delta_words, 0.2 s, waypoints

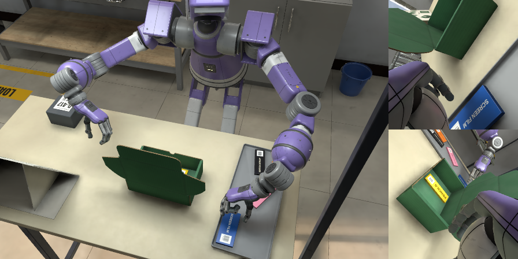R -357 926 812, -11 94 -34, 95 0 -30, 43, tips 15 18 124, 21 75 125, 4 76 125, -12 76 122. L 113 1053 568, -15 91 -40, 95 2 -30, 40, tips 16 -10 124, 15 -85 126, 6 -44 74, -10 -40 66. Base. Camera 1916, -1 74 67, 100 2 0

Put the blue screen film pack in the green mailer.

R right 0 tipaway 0 open 1t500501500i500500500m500500501r500500500 L left 8 down 18 near 21 ccw 1 tipright 1 open 6t500504500i500496500m500500500r500499500 B500500500
